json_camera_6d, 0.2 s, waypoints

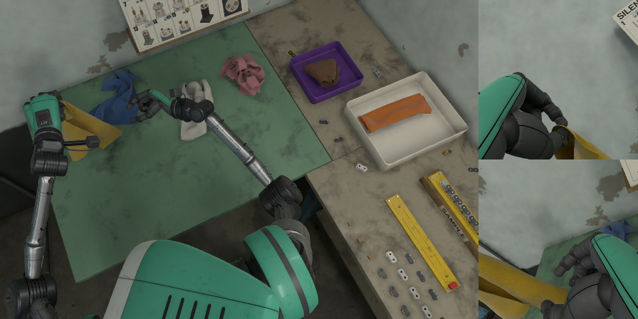R -320 -139 1113, -88 46 13, -36 -82 44, 19, tips 15 23 124, 15 71 125, 6 44 74, -10 40 66, -21 39 59. L -474 -154 980, -20 -35 92, 21 90 38, 0, tips 13 -40 123, 17 -54 124, 7 -45 63, -10 -43 56, -22 -42 51. Base. Camera 2042, 0 -39 -92
{"right": {"position": [-0.320, -0.139, 1.113], "rotation": [-0.307, -0.342, -0.888, -0.364, -0.820, 0.442], "gripper": 0.019, "thumb": [0.015, 0.023, 0.124], "index": [0.015, 0.071, 0.125], "middle": [0.006, 0.044, 0.074], "ring": [-0.010, 0.040, 0.066], "little": [-0.021, 0.039, 0.059]}, "left": {"position": [-0.474, -0.154, 0.980], "rotation": [0.958, -0.265, 0.109, 0.205, 0.900, 0.384], "gripper": 0.000, "thumb": [0.013, -0.040, 0.123], "index": [0.017, -0.054, 0.124], "middle": [0.007, -0.045, 0.063], "ring": [-0.010, -0.043, 0.056], "little": [-0.022, -0.042, 0.051]}, "base": [0.000, 0.000, 0.000]}

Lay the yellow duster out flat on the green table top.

{"right": {"position": [-0.328, -0.137, 1.077], "rotation": [-0.294, -0.446, -0.846, -0.305, -0.795, 0.525], "gripper": 0.013, "thumb": [0.015, 0.030, 0.123], "index": [0.016, 0.066, 0.124], "middle": [0.006, 0.044, 0.073], "ring": [-0.010, 0.040, 0.065], "little": [-0.021, 0.039, 0.058]}, "left": {"position": [-0.474, -0.154, 0.980], "rotation": [0.958, -0.265, 0.109, 0.206, 0.900, 0.384], "gripper": 0.000, "thumb": [0.016, -0.048, 0.120], "index": [0.018, -0.046, 0.121], "middle": [0.007, -0.045, 0.063], "ring": [-0.010, -0.043, 0.056], "little": [-0.021, -0.041, 0.052]}, "base": [0.000, 0.000, 0.000]}
